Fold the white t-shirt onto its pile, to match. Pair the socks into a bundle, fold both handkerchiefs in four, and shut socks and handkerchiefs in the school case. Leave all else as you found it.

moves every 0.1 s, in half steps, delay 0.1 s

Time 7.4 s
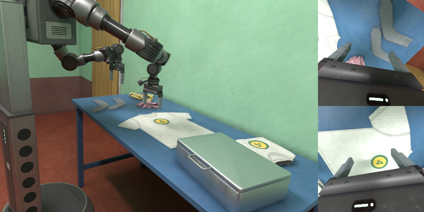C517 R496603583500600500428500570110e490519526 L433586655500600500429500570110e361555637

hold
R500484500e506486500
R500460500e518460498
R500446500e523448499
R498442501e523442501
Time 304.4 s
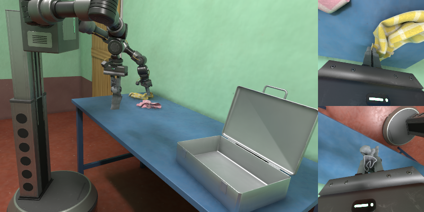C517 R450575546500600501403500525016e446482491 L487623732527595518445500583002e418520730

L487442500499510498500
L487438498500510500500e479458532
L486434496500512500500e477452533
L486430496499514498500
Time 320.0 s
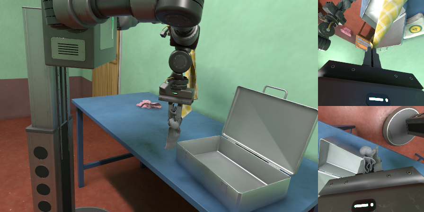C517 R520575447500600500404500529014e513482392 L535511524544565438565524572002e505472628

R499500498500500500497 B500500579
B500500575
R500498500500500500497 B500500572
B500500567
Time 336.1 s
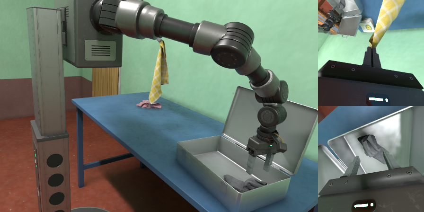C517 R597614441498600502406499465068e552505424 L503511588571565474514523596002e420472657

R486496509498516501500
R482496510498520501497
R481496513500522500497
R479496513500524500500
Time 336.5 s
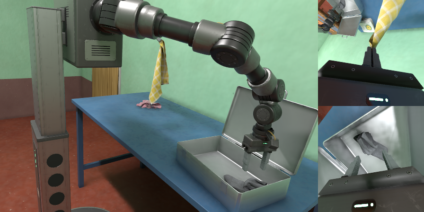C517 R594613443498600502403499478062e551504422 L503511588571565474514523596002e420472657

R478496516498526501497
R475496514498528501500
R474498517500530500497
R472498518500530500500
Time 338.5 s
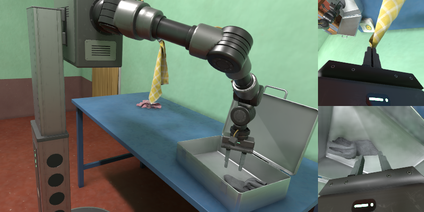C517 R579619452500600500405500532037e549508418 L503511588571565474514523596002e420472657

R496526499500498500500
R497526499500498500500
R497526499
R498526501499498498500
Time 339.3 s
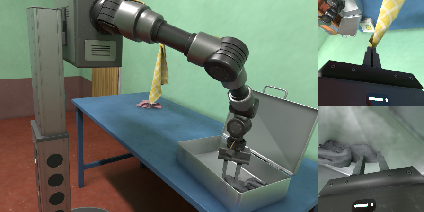C517 R578631452500600500404500529034e549515422 L503511588571565474514523596002e420472657

hold
hold
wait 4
R500502500
R500504500
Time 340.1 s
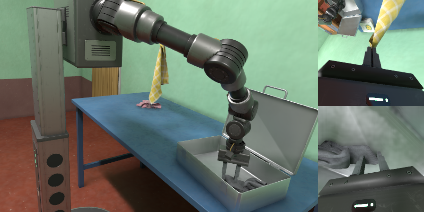C517 R578632452500600500404500529034e549516423 L503511588571565474514523596002e420472657

R500506500
R500504500500500500496
R502504499
R504504499500500500490
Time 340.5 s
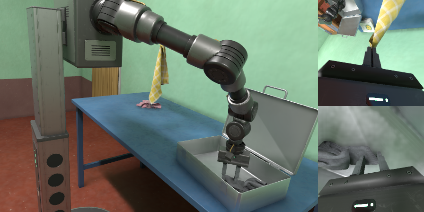C517 R578633452500600500404500529030e549517423 L503511588571565474514523596002e420472657

R504504499
R502504499500500500497
R502504499
R502504499500500500497
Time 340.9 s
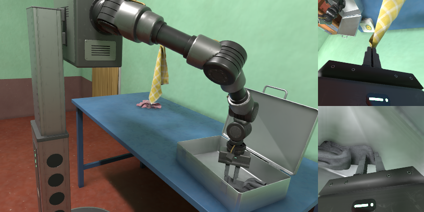C517 R579634452500600500404501529021e549518424 L502511588571565474514523596002e420472657

R504504499
R504504499500500500496
R504504499
R504506499500500500497
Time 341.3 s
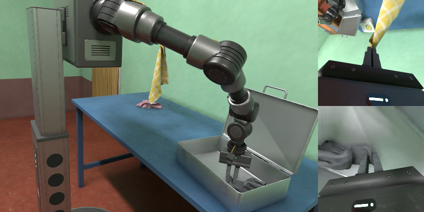C517 R579634452501600500404501529014e549518424 L502511588571565474514523596002e420472657

R504504499
R503504497500500500497
R505506496
R504504499501500502497
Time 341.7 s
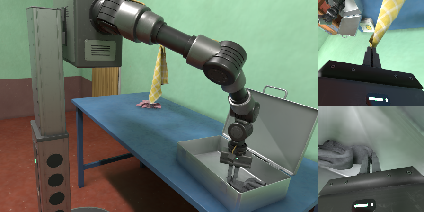C517 R580634452501600500404501529007e549518425 L502511588571565474514523596002e420472657

R504504499
R504504499
R504504499
R504504499
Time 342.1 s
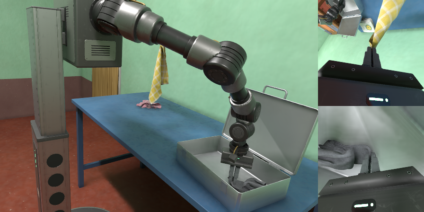C517 R581634451500600500404500529004e549518425 L502511588571565474514523596002e420472657

R502506499499500498490
hold
hold
hold
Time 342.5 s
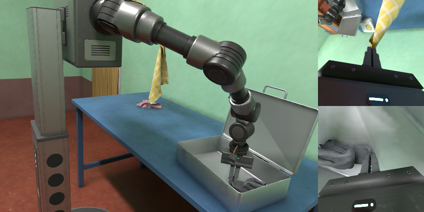C517 R581634451501600500404501529004e549518425 L502511588572565474514523596002e420472657

R503494497501502502500
R505484496501504502500
R508478497501504502500
R508476497501506502500
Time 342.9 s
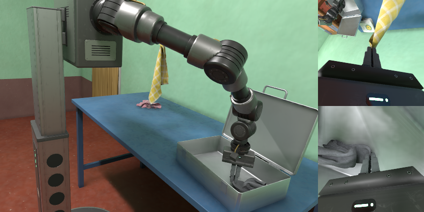C517 R582631451500600500405500531004e549516424 L503511588571565474514523596002e420472657

R507476496501508502500
R509478497503508501500
R511480494503508503500
R515482493504510505500
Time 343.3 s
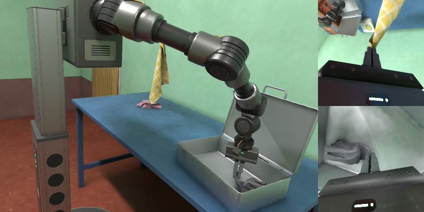C517 R584627450499600501407498536004e549514423 L503511588571565474514523596002e420472657

R518484492503514508500
R518484490503516508500
R520486489503514508500
R520486489504514507500
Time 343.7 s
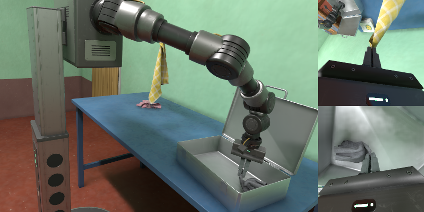C517 R587623448494600504411493545004e550513424 L503511588571565474514523596002e420472657

R520490489504516507500
R519494487504516507500
R516498491504514505500
R516500491504512505500
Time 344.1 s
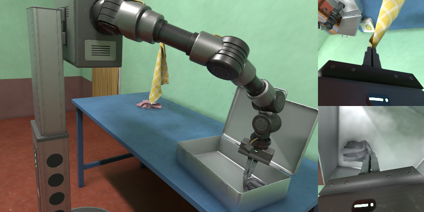C517 R592622446489599509418486555004e551515428 L503511588571565474514523596002e420472657

R514500491504512505500
R514502491504512505500
R514502491504512505500
R514504491504512505500
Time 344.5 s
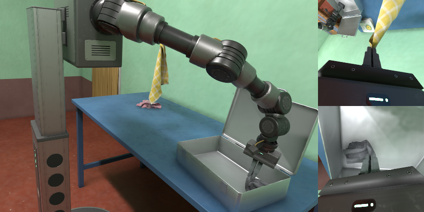C517 R595622444486598513423481561004e552518434 L503511588571565474514523596002e420472657

R511508490502512506500
R512508492502510506500
R514510491503510503500
R513508494503510503500
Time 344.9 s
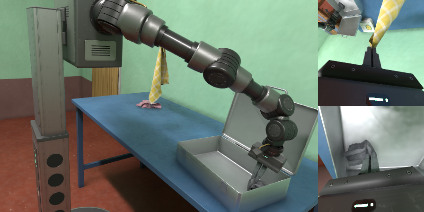C517 R598623442484597516429477567004e551526445 L503511588571565474514523596002e420472657

Re489528518
hold
hold
hold
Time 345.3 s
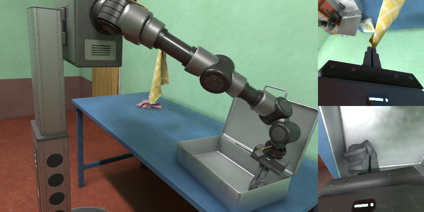C517 R599624441483597518431476568004e550529447 L503511588571565474514523596002e420472657

hold
hold
hold
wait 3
R503500497499502498500
